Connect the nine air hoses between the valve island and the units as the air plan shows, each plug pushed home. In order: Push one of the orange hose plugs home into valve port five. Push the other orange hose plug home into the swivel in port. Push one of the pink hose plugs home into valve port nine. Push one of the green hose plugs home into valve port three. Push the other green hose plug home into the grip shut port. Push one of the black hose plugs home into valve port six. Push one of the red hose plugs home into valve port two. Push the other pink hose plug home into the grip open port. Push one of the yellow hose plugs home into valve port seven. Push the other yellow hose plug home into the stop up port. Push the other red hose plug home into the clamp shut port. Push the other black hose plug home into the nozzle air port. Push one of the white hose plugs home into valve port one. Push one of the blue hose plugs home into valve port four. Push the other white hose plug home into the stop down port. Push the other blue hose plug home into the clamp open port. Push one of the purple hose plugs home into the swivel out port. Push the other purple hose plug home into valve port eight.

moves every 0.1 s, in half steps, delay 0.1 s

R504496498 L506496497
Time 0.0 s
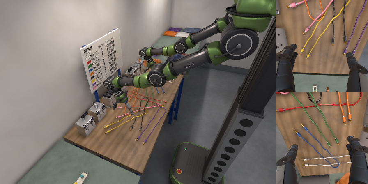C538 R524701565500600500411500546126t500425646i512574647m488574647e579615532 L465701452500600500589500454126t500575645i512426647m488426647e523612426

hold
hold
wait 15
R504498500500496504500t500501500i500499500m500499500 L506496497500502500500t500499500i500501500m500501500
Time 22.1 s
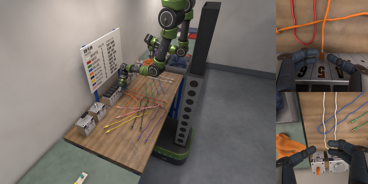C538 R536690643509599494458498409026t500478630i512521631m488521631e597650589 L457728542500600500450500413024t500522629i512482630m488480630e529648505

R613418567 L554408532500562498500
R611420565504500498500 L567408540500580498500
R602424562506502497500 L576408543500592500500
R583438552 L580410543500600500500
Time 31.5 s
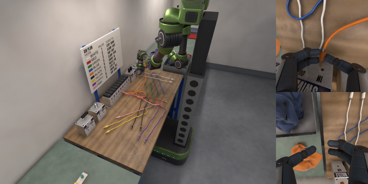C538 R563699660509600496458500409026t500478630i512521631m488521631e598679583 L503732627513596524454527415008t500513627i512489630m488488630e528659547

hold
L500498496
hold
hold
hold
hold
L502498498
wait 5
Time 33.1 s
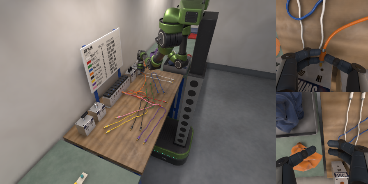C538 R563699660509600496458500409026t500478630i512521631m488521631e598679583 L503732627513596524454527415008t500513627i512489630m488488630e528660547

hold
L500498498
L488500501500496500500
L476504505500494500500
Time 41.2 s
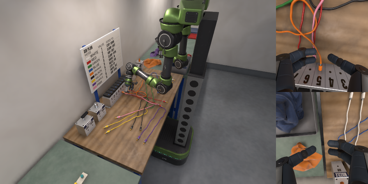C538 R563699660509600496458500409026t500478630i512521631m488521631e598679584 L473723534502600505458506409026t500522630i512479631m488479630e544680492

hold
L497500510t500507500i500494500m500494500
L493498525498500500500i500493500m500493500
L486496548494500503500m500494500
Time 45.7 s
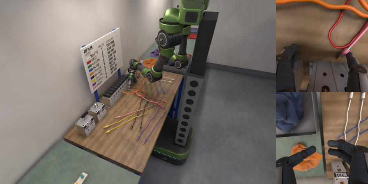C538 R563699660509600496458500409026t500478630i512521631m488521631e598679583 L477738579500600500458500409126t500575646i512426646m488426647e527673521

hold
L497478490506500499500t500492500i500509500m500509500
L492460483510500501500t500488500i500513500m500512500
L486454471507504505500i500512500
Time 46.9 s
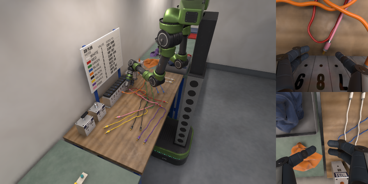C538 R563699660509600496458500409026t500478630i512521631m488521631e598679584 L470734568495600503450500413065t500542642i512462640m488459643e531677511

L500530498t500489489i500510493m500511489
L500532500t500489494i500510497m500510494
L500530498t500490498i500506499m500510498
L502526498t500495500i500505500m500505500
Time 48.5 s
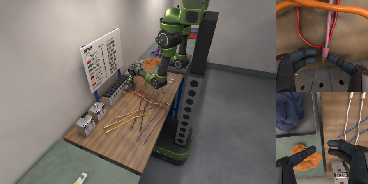C538 R563699660509600496458500409026t500478630i512521631m488521631e598679584 L472743565497600502430499428025t500521628i512480630m488479631e535678506

Lt500504503
Li500498501
hold
L498506500t500504504
L498502496
L501500490t500505504
L504502485
L506504485i500501500
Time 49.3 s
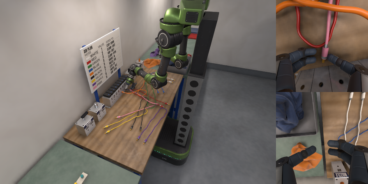C538 R563699660509600496458500409026t500478630i512521631m488521631e598679584 L472743565497600502430499428025t500521629i512478631m488479631e535678506

L506508487
hold
L505510493t500505502
Li500501499
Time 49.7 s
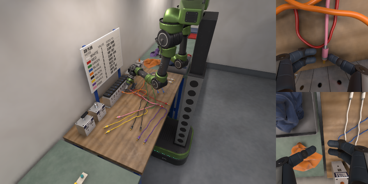C538 R563699660509600496458500409026t500478630i512521631m488521631e598679584 L472742564496600503430499429026t500522630i512479631m488479631e536678505

hold
hold
hold
hold
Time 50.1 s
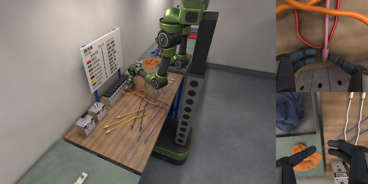C538 R563699660509600496458500409026t500478630i512521631m488521631e598679584 L472743564496600503430499429026t500523629i512479630m488479631e536678505

L505504491t500504503
L507498489
hold
Lt500503502
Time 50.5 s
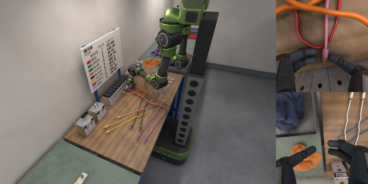C538 R563699660509600496458500409026t500478630i512521631m488521631e598679584 L472742563497600502430499429027t500523630i512479630m488479631e536678504

L501504494t500502501
L501508496t500501501
Lt500501500
Lt500501500
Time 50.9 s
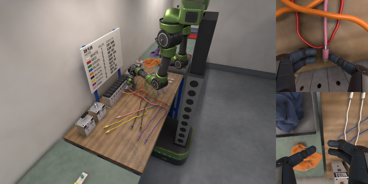C538 R563699660509600496458500409026t500478630i512521631m488521631e598679584 L473742563497600503430500429028t500524631i512479630m488479631e536678504

Lt500500501i500499500
Lt500500501
hold
Lt500500501
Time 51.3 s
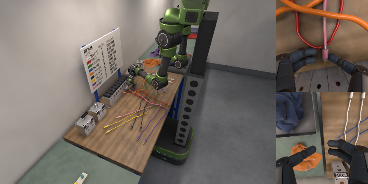C538 R563699660509600496458500409026t500478630i512521631m488521631e598679584 L472742563497600502430499429028t500523630i512479630m488479631e536678504

L501504494502496500500t500499501
L501500490502490500500
L502498486502488500500i500501501
L506498487t500500501
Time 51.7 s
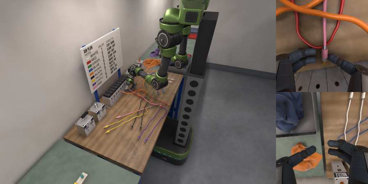C538 R563699660509600496458500409026t500478630i512521631m488521631e598679584 L472742562496600503432500427026t500522630i512478631m488479631e536678504

L507498489t500501500i500501500
hold
L503502496i500501499
L502506498
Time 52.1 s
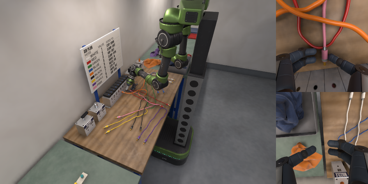C538 R563699660509600496458500409026t500478630i512521631m488521631e598679584 L473742561496600503434500425027t500522630i512479631m488479631e537679503

hold
hold
hold
Lt500496500i500505500m500504500
Lt500495500m500505500
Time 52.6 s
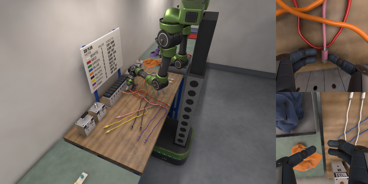C538 R563699660509600496458500409026t500478630i512521631m488521631e598679584 L473743561496600503434500425026t500522629i512479631m488479631e537679503

Li500505500m500505500
Lt500496501i500505500m500505500
Lt500496501i500505500m500505500
Lt500496501i500505500m500505500
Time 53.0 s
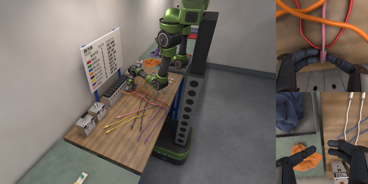C538 R563699660509600496458500409026t500478630i512521631m488521631e598679584 L473743561496600503434500425017t500517629i512483631m488484631e537679503

Lt500495501i500506500m500505500
Lt500501500i500503499m500501499
L502506500t500494497i500505497m500505497
Lt500488493i500509495m500509495
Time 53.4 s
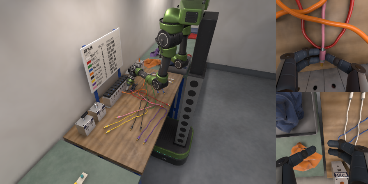C538 R563699660509600496458500409026t500478630i512521631m488521631e598679584 L473742561496600503434500425011t500515630i512487632m488488632e537679503

Lt500484490i500512493m500513493
Lm500512494
hold
Lt500487492
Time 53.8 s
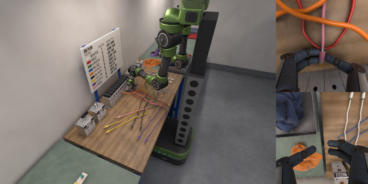C538 R563699660509600496458500409026t500478630i512521631m488521631e598679584 L473743561496600503434500425008t500513628i512487630m488489630e537679503

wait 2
L502498498
L501482496500498498500
L501458496502496498500
L498422502505488495500
L501396510511480493500
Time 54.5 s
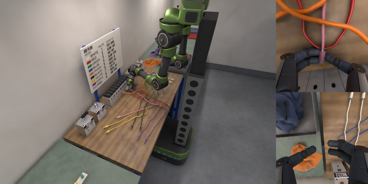C538 R563699660509600496458500409026t500478630i512521631m488521631e598679584 L473741561497600503435500424008t500513628i512488630m488489630e537679503

L510400531518476486500
L523426554524478481500
L531476571527480475500
L531518575525482475500
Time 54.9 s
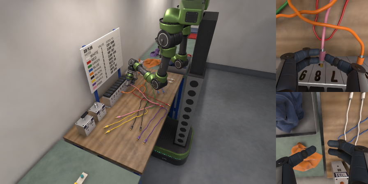C538 R563699660509600496458500409026t500478630i512521631m488521631e598679584 L474726565502599512444511418008t500513628i512488630m488489630e535678505

L521542558518486480500
L511544539510490487500
L504530518505494493500
hold
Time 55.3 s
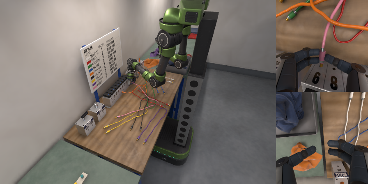C538 R563699660509600496458500409026t500478630i512521631m488521631e598679584 L478730575512597523453526416008t500513628i512488630m488488630e532677509

L500504500
hold
hold
hold
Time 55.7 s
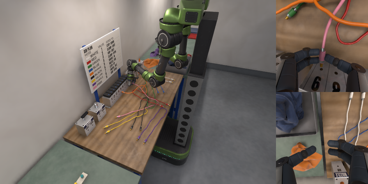C538 R563699660509600496458500409026t500478630i512521631m488521631e598679583 L478732576513596524454527415008t500513628i512488630m488488630e531677509

hold
hold
hold
hold
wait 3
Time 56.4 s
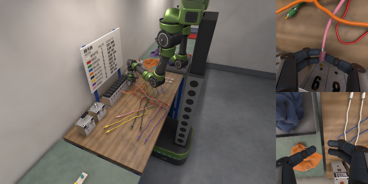C538 R563699660509600496458500409026t500478630i512521631m488521631e598679584 L478732576513596524454527415008t500513628i512488630m488488631e531677509

hold
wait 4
L493504505500498500500
L483508510500494500500
L479510513
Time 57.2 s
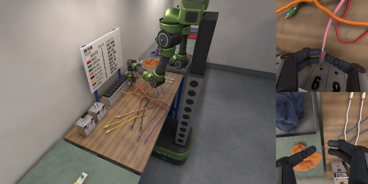C538 R563699660509600496458500409026t500478630i512521631m488521631e598679584 L478733577513596524455527415008t500513628i512488630m488488631e531677510

L483508510
L485506506
L485502506
hold
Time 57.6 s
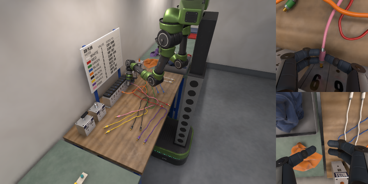C538 R563699660509600496458500409026t500478630i512521631m488521631e598679584 L475734579513596524457527414008t500513628i512488630m488488631e529676512

hold
hold
hold
L492498503
L488498503
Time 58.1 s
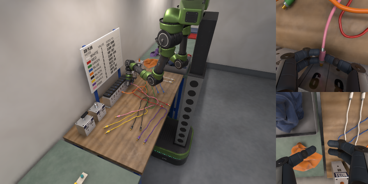C538 R563699660509600496458500409026t500478630i512521631m488521631e598679583 L474734579512596524457527414008t500513628i512488630m488488631e528675513

L488496503
hold
hold
hold
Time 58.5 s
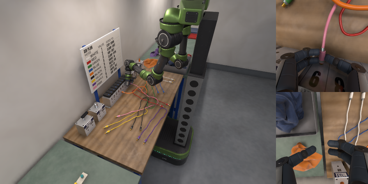C538 R563699660509600496458500409026t500478630i512521631m488521631e598679584 L473734579513596524457527414008t500513628i512488630m488488631e527675514

L500498500t500490495i500509496m500510495
L506498497t500497498i500503499m500504498
L513498492t500501500i500499500m500499500
L521498487t500502500i500498500m500498500
L523498487t500502500i500497500m500497500
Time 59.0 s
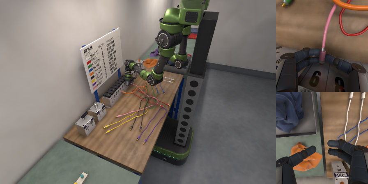C538 R563699660509600496458500409026t500478630i512521631m488521631e598679584 L473734579512596524457527414010t500514628i512487631m488488631e528675513

hold
Lt500501499
hold
hold
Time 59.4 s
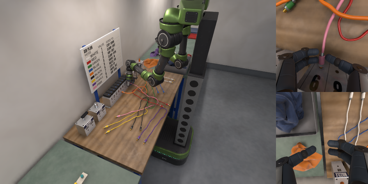C538 R563699660509600496458500409026t500478630i512521631m488521631e598679583 L476734578512596524457527414014t500516628i512484631m488485631e529676512

Lt500500501m500498500
Lt500501502i500499500
Lt500498502i500504500m500505500
Lt500496501i500505500m500506499
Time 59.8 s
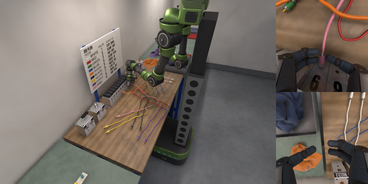C538 R563699660509600496458500409026t500478630i512521631m488521631e598679584 L475734578513596524457527414016t500517628i512484631m488484631e529676512

Li500505500
Lt500501500i500505500m500501499
Lt500501500i500505500
Li500505500
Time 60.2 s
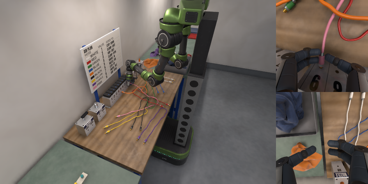C538 R563699660509600496458500409026t500478630i512521631m488521631e598679583 L476734578512596524457527414010t500515630i512489631m488487631e529676512

Li500506500
L500498498i500506500
L498498500i500506499
L490498503i500507499
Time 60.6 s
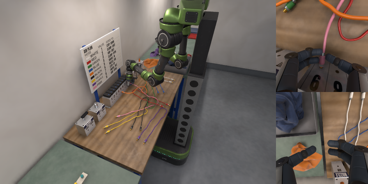C538 R563699660509600496458500409026t500478630i512521631m488521631e598679583 L476734578512596524457527414009t500516630i512493632m488487631e529676512

L483498506t500493496i500505496m500504498
L475496509t500488493i500509494m500508496
L469494512t500483489i500512491m500512494
L469494514502500502500t500485490m500511494
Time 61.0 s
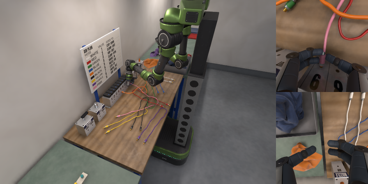C538 R564699660509600496458500409026t500478630i512521631m488521631e598679584 L475734578513596524457527414007t500515629i512494632m488488630e528676513

L477494511
L492496503t500487492
L502496498
hold
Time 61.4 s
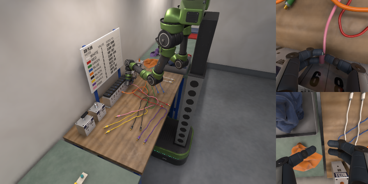C538 R564699660508600496458500409026t500478630i512521631m488521631e598679584 L473734579513596524457527414005t500513628i512495631m488488630e527675514

L502496498
hold
hold
hold
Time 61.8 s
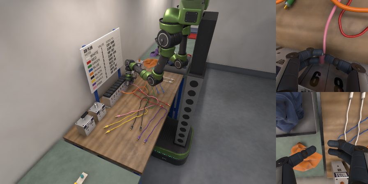C538 R563699660509600496458500409026t500478630i512521631m488521631e597679584 L474734579513596524457527414004t500513628i512495631m488488630e528676513

hold
Lt500489493i500509494m500509495
Lt500497497i500499497m500502498
Lt500506501i500488500m500494500
